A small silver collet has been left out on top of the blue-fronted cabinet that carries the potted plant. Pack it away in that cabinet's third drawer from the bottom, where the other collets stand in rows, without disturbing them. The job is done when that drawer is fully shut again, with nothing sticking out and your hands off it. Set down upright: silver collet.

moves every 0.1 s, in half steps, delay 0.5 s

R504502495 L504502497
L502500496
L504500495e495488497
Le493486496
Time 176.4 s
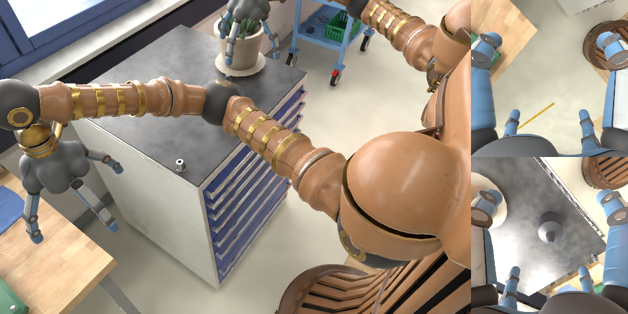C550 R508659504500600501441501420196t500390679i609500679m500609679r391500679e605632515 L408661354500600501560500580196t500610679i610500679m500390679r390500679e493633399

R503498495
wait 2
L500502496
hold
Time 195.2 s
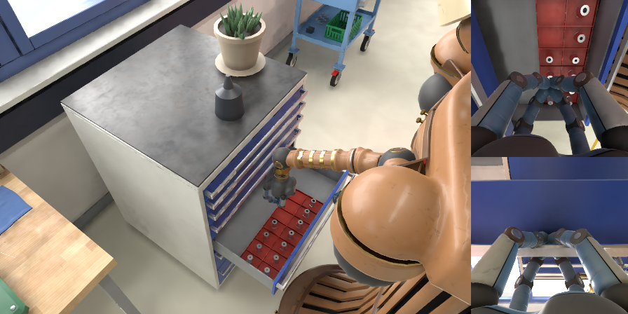C550 R611845470421514559450430449007t500485676i510497675m500511674r489501674e691734418 L538814449500600499599500515005t500513675i511500674m500488674r490500673e613692393

L494594490m500499500e421554502
L495594491e418552500
L498592495e413552495
L500580496e416548495
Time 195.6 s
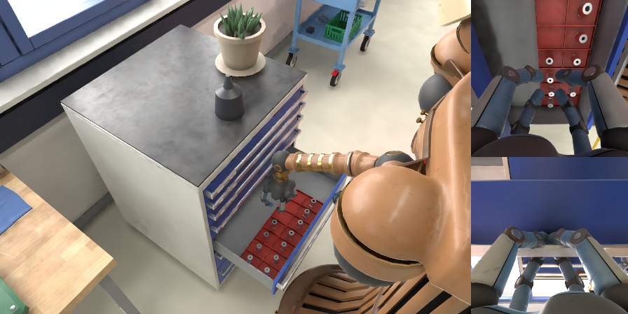C550 R611845470421514559450430449007t500485676i510497675m500511674r489501674e691734418 L537823449500600499599500515044t500532679i531500679m500469679r469500679e608698391

L502564496e422538495
L502544496
L502530496
L502522496
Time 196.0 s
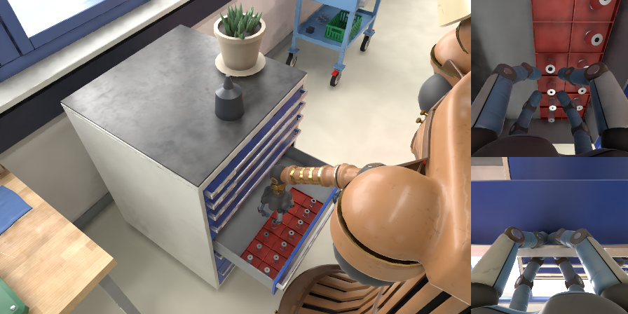C550 R611845470421514559450430450007t500485676i510497675m500511674r489501674e691734418 L536844448500600498599500515048t500534679i534500679m500466679r466500679e596709389

L500520496
L500512496
hold
hold
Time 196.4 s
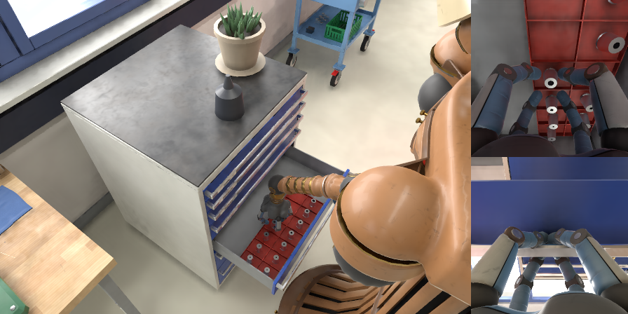C550 R611845470421514559450430449007t500485676i510497674m500511674r489501674e691734418 L536857448500600499599500515048t500534679i534500679m500467679r466500679e587715388

hold
hold
hold
L501498498
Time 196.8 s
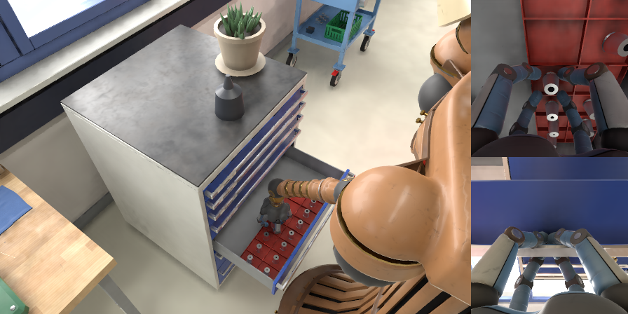C550 R611845470421514559450430450007t500485676i510497674m500511674r489501674e691734418 L536860447500600499599500515048t500534679i534500679m500467679r466500679e585717387

L500498500
hold
L502498496502500501500
hold
Lt500498500i498500500m500502500r502500500
Lt500493500i492500500m500508500r508500500
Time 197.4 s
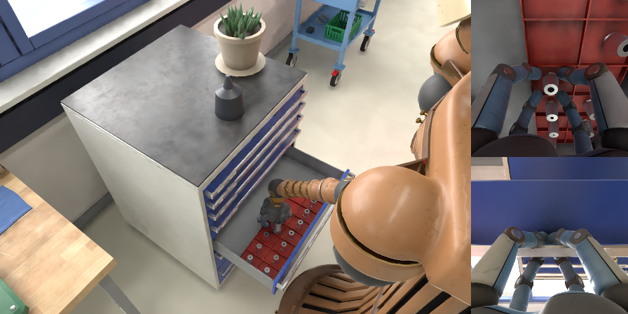C550 R611845470421514559450430450007t500485676i510497674m500511674r489501674e691734418 L536860448500600499599500515048t500534679i534500679m500467679r466500679e585717387

L499498497t500488500i487500500m500513500r512500500
Lt500496500i497500499m500503499r503500499
Lt500495498i492500496m500508496r508500496
L502498496t500491495i486500493m500514493r514500493
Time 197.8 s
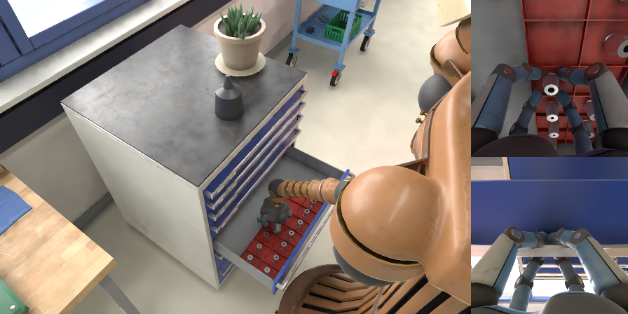C550 R611845470421514559450430450007t500485676i510497674m500511674r489501674e691734418 L536860448500600500599500515048t500534679i534500679m500467679r466500679e586717387

Lt500487494i481500491m500519491r519500491
Lt500492497i489500496m500511496r511500496
Lm500509496
L502490496
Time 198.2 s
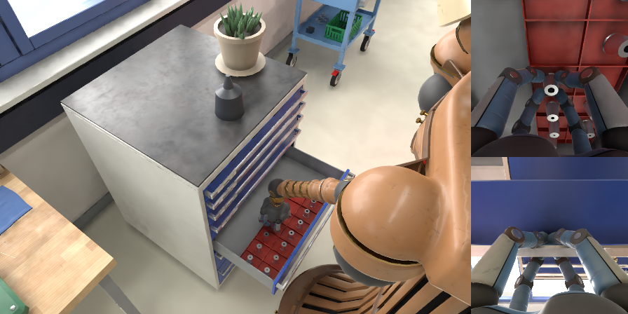C550 R611845470421514559450430450007t500485676i510497674m500511674r489501674e691734418 L536860448500600500599500515030t500525679i525500679m500475679r475500679e585717387

L504482493i489500495m500510495r511500495
L504476491
L504476491t500492496i488500494m500511495r512500494
L504482493t500491495i487500493m500513493r514500493
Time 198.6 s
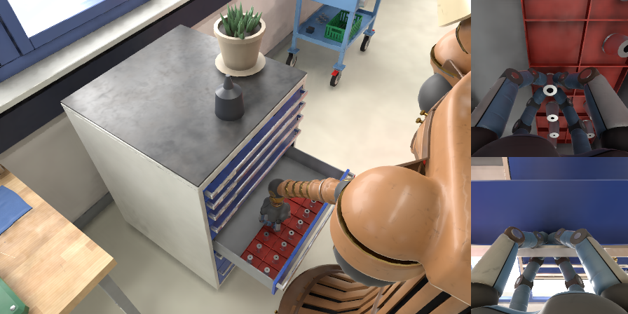C550 R611845470421514559450430450007t500485676i510497674m500511674r489501674e691734418 L536860448500600500599500515022t500522678i520500677m500480677r479500677e586717387

Lt500490495i485500492m500514493r515500492
Lm500514492
Lr515500492
hold
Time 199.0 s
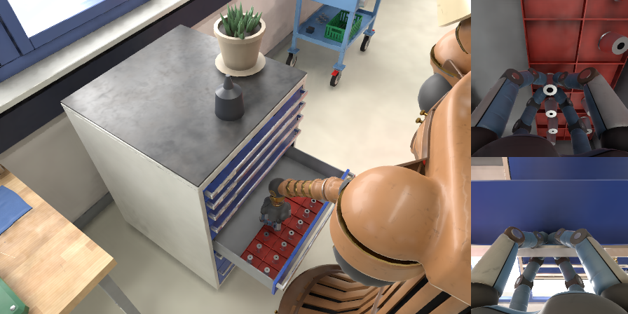C550 R611845470421514559450430450007t500485676i510497674m500511674r489501674e691734418 L537856447500600500599500515022t500522678i520500678m500480677r479500678e591715387

L501508498
L502520496
L500524496
L500518496
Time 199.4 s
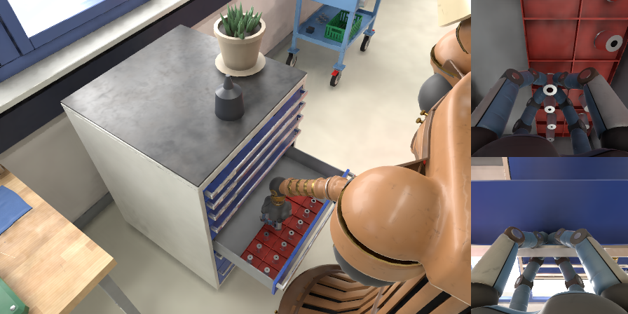C550 R611845470421514559450430450007t500485676i510497674m500511674r489501674e691734418 L537855446500600500599500515022t500522678i520500677m500480677r479500677e592714387

L502510496
hold
hold
Lt500494497i491500495m500509496r509500495
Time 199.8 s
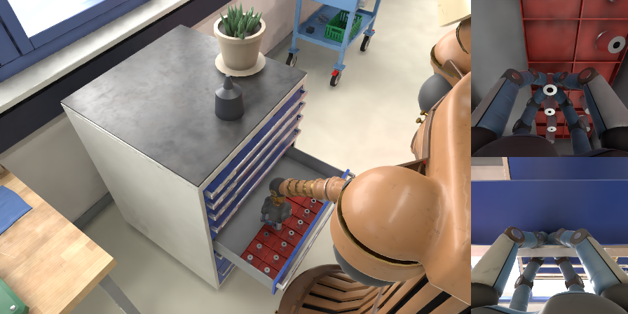C550 R611845470421514559450430450007t500485676i510497674m500511674r489501674e691734418 L537858446500600500599500515022t500522678i520500677m500480677r479500677e588716386

L502498496t500499499i498500499m500502499r502500499
Lt500501500i501500500m500499500r499500500
L501496498t500501500i501500500m500499500r499500500
L501490498t500502500i502500500m500498500r498500500
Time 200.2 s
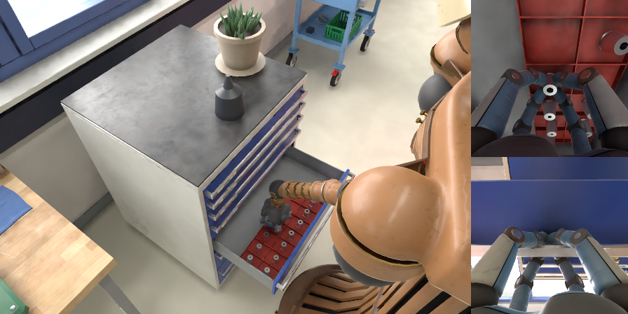C550 R611845470421514559450430450007t500485676i510497674m500511674r489501674e691734418 L537860446500600500599500515022t500522678i520500677m500480677r479500677e587717385

L501482498t500502500i502500500m500498500r498500500e476490517
L501462498t500508500i508500500m500491500r492500500
L501440498t500509501i510500501m500489501r490500501
L503420495t500508500i510500501m500490501
L504406495t500504500m500494501r495500501
L507402495r497500500e532452525
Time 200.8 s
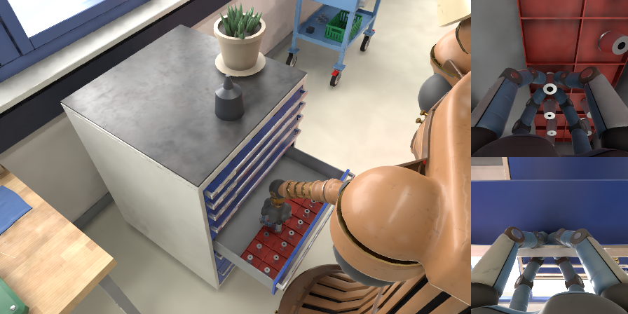C550 R611845470421514559450430450007t500485676i510497674m500511674r489501674e691734418 L537858446500600500599500515028t500525678i523500678m500478678r476500678e589716386

L509402491e528450525
L511404492m500499500e523454520
L511410492e517456520
L510430494
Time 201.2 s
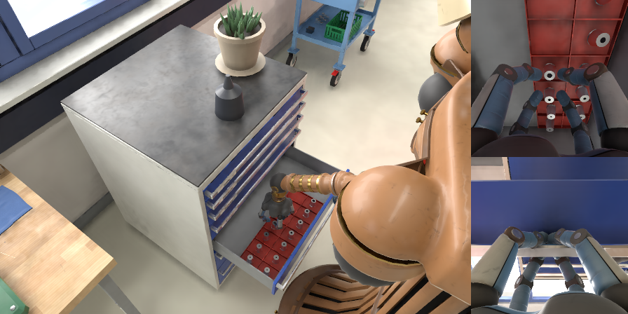C550 R611845470421514559450430450007t500485676i510497674m500511674r489501674e690734418 L537842446500600501599500515048t500534678i533500679m500467679r467500679e602707388

L506452496
L502476496
hold
L501500498
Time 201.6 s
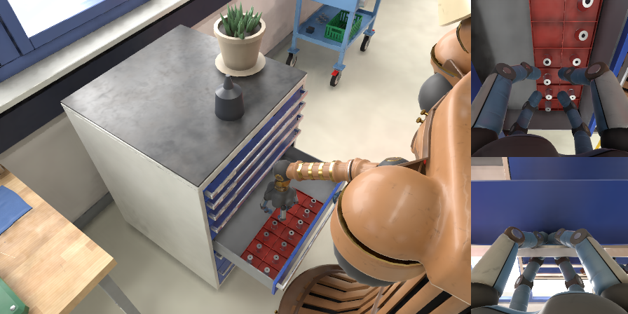C550 R611845470421514559450430450007t500485676i510497674m500511674r489501674e690734418 L539821444500600501599500515049t500534678i534500679m500466679r465500679e614695389

hold
R498500499
R492500503
R481500511
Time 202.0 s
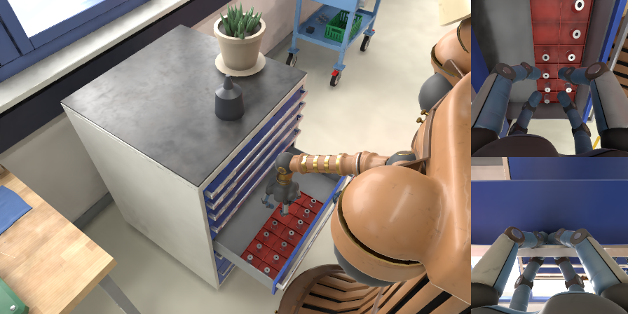C550 R611845470421514559450430450007t500485676i510497674m500511674r489501674e690734418 L540814444500600500599500515050t500534678i534500679m500465679r465500679e617692390

R467500522
R456498532
R441498543
R432498549e466516528
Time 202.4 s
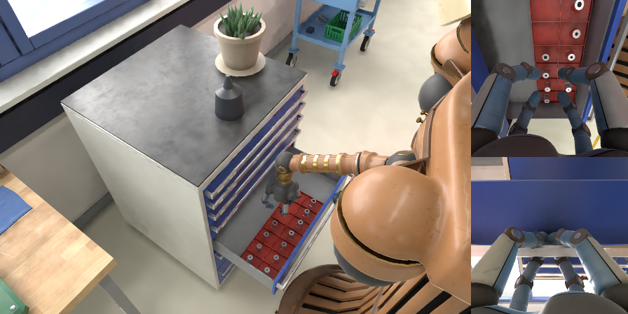C550 R611845471421514559450430450006t500485676i510497674m500511674r489501674e690734419 L540814444500600500599500515050t500534678i534500679m500465679r465500679e617692390

R424498554e458520526
R423498553i487502492m500487492e452520530
R423498553e448520533
R423498553e444520533
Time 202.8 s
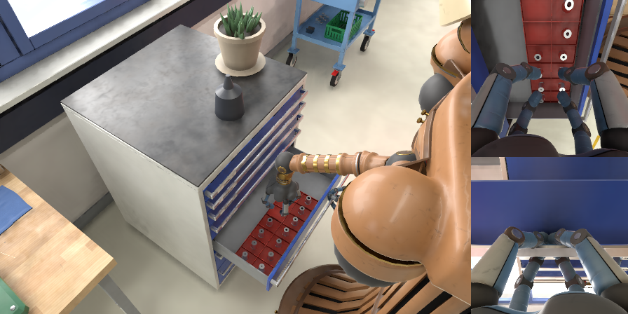C550 R602845477421514559450430450006t500485676i510498674m500511674r489501674e687736422 L540814444500600500599500515050t500534678i534500679m500465679r465500679e617692390

R423498553e440522531
R424498552e434520530
R424498552t500511494i487502491r512499492e429520532
R424498552e426518533
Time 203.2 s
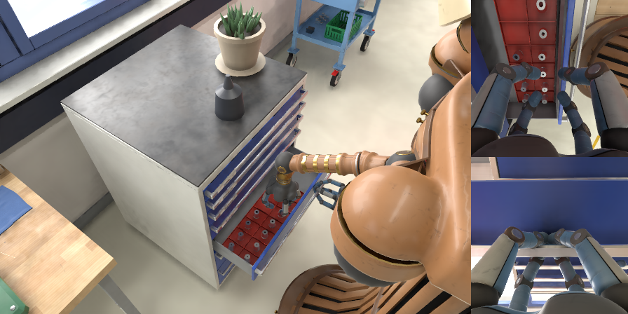C550 R586845489421514559450430450006t500485676i510498674m500511674r489501674e679739427 L540814444500600500599500515050t500534678i534500679m500465679r465500679e617692390

R424496550e422518533
R425496548503498499500i486502491m501486491r513499492e417514533
R434496544e420512532
R442494536t500511494m501485491e428508529
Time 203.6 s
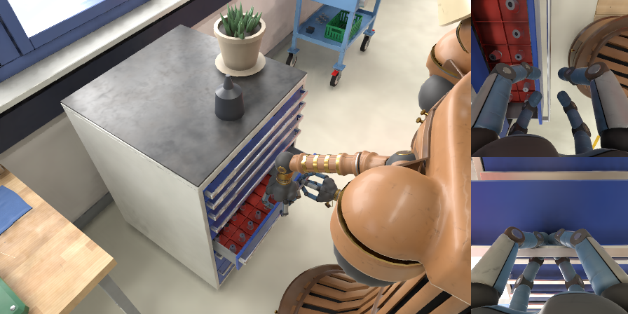C550 R570845501421514559450430449006t500485676i510498674m499511674r489501674e668742432 L540814444500600500599500515050t500534678i534500679m500465679r465500679e617691390

R456494525e436504527
R467494517e443502521
R478492509
R487492505
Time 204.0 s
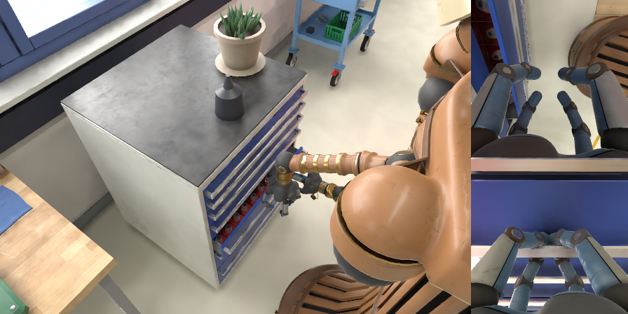C550 R554845512420514559450430449006t500486676i510498674m499511674r489501674e655745438 L540814444500600500599500515050t500534678i534500679m500465679r465500679e617692390

R495494497
R500494496
Ri488502492m500488492
Ri488502493m501488493
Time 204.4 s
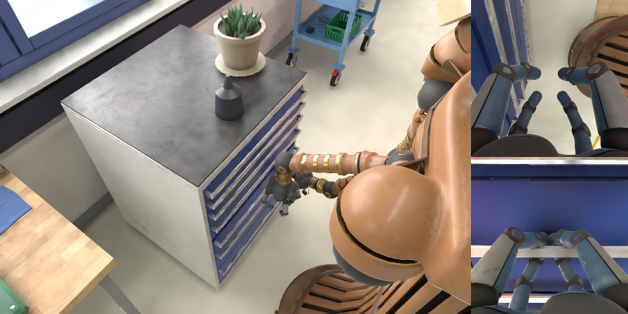C550 R547845518420514559450430449006t500486676i510498674m499510674r489500674e647746441 L540814444500600500599500515050t500534678i534500679m500465679r465500679e617692390

Rt500508496i489502493m501489493r510500494
Rt500499499i499502498m501499498r500500498
R503492495t500482503i520502503m501519504r481500504
Rt500476504i526502504m501531505r471500505
R506494496t500471504i534502505m501530505r471501505
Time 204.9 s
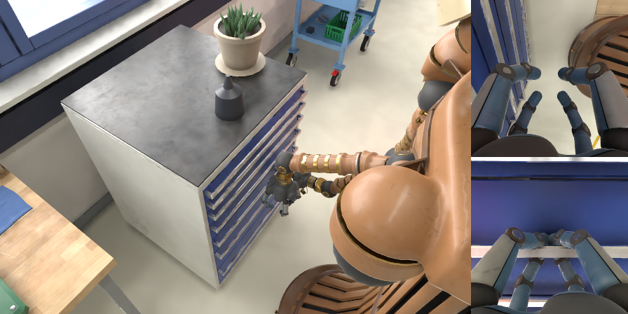C550 R546845518420514559450430449003t500487675i509498674m499510673r489500673e646746441 L540814444500600500599500515050t500534678i534500679m500465679r465500679e617692390

Rt500480501i523500503m500533505r468501505
R503494499t500491500i512500501m500528504r472501504
R501494498m500525504r476500504
R501494498i501500500m499520503r480501504
R508496493m499515503r485501504
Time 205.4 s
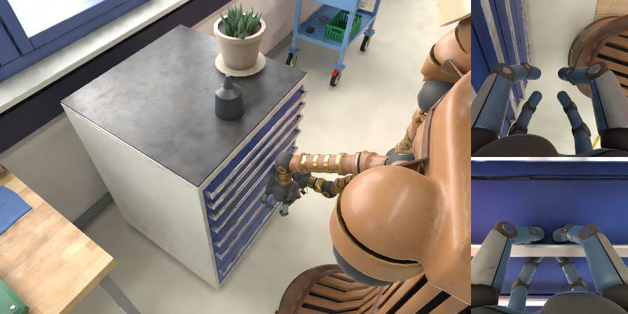C550 R546845517420514559450430448045t500464678i533500677m500529675r471500675e647746441 L540814444500600500599500515050t500534678i534500679m500465679r465500679e617692390

R520496487m499510503r489501503
R542496474m499499502r496501502e523494507
R561496456m500488500r509500500e543486512
R576492446m500486499r514500499e556480518 L502500496
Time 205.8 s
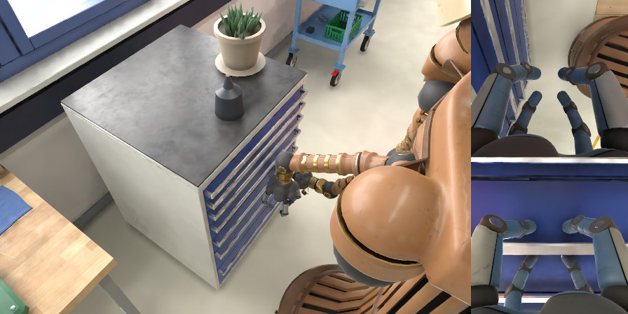C550 R547845517420513559451430448077t500455678i545500678m501551677r450500677e647746441 L540814444500600500599500515050t500534678i534500679m500465679r465500679e617692390

R582488442m500489498r513499498e561478512
R571488450m500494499e548484501
R550492462e529490496
R527496477e504498500
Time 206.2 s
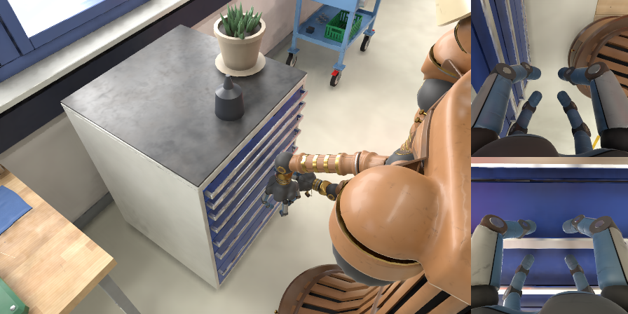C550 R555845511420514559450430449082t500455678i545500678m500556680r442501680e656744440 L539814444500600500599500515050t500534678i534500679m500465679r465500679e617692390

Rr501500500
hold
R501500498
hold
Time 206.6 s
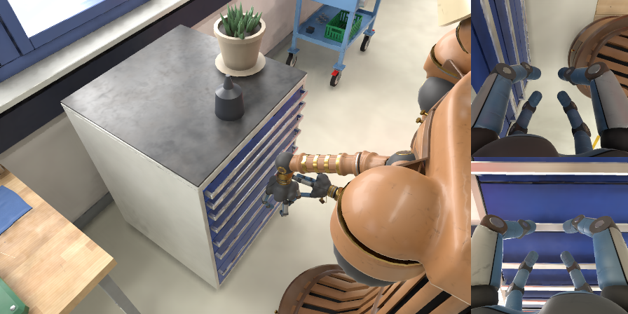C550 R569842500420514559450430449071t500455678i545500678m500545679r455500679e671740439 L540814444500600500599500515050t500534678i534500679m500465679r465500679e617692390

hold
hold
R504498497
hold
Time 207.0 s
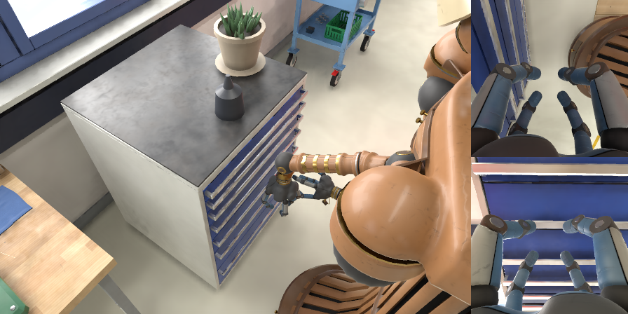C550 R570842500420514559450430448071t500455678i545500678m500545679r455500679e671739439 L539814444500600500599500515050t500534678i534500679m500465679r465500679e617692390

hold
hold
hold
hold
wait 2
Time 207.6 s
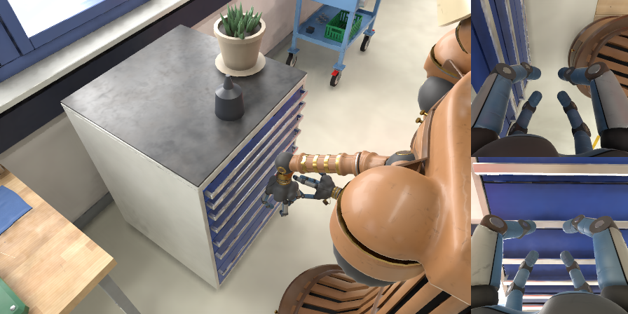C550 R571842500420514559450430448071t500455678i545500678m500545679r455500679e672739439 L539814444500600500599500515050t500534678i534500679m500465679r465500679e617692390

hold
hold
hold
hold
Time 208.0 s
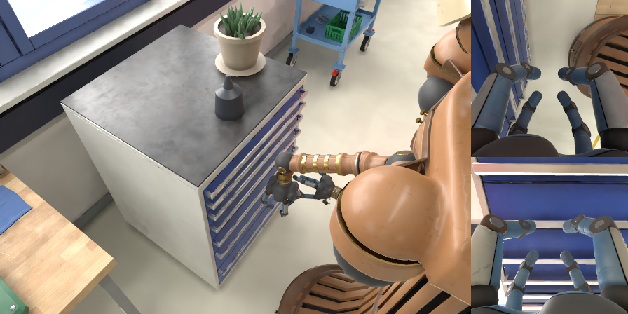C550 R571842500420514558450430448071t500455678i545500678m500545679r455500679e672739439 L539814444500600500599500515050t500534678i534500679m500465679r465500679e617692390

hold
hold
hold
hold
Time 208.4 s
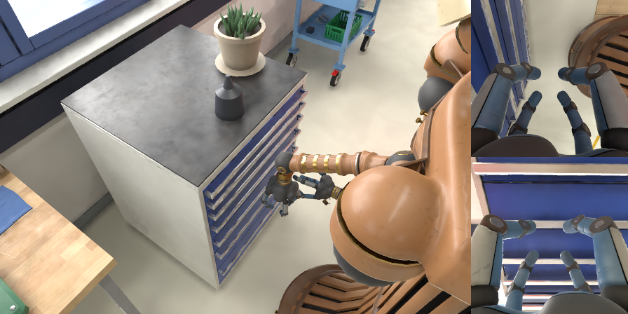C550 R571842500420514558450430448071t500455678i545500678m500545679r455500679e672739439 L539814444500600500599500515050t500534678i534500679m500465679r465500679e617692390

done
